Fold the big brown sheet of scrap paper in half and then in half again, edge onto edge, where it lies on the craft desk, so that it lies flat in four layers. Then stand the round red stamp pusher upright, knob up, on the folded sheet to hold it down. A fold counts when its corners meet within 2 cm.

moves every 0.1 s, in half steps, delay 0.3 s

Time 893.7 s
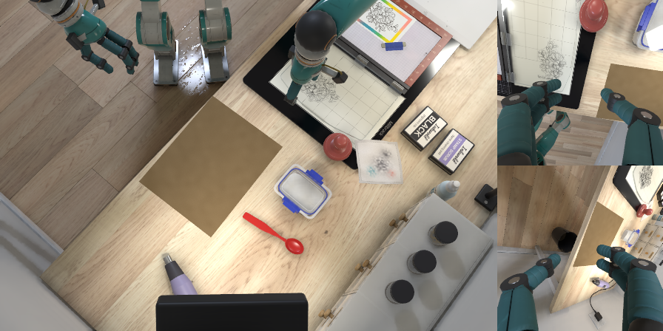C573 R439774384550581470581444484051t500463646i512531647m488531647e342743425 L537775376503600501451503413056t500539646i512466646m488466646e578733435

R494534481492512477500 L485516486501464497500
R494534481490512478500 L485516486501464497500
R494534481490512478500 L483516487499464498500
R495532482492512477500 L483516487500466500500
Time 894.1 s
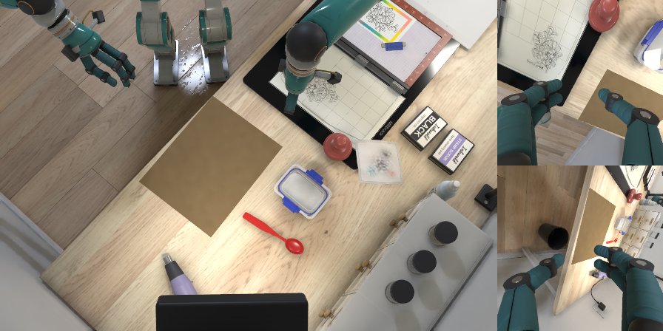C573 R437781379560569459569430481043t500469645i512529646m488529646e336748434 L534778373503600502477503403053t500536645i512465646m488465646e575735431

R494534481492512477500 L484516488500464500500
R494534481490512478500 L483516487499464498500
R495534482490514478500 L485516486499464498500
R496534481491514475500 L483514487499464498500
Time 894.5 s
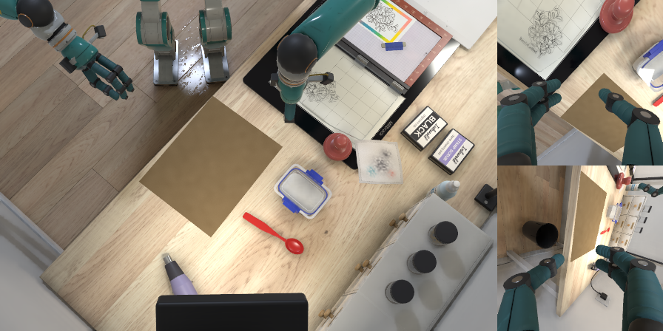C573 R436788375566555449554418481045t500468645i512530646m488530646e332755440 L530782370503600504504504400054t500536645i512465647m488465647e571737428

R495534480491512475500 L484516488501464497500
R493534479490512478500 L483516487502466499500
R494532481490512478500 L485516486500466500500
R494534481492512477500 L483516487499464498500
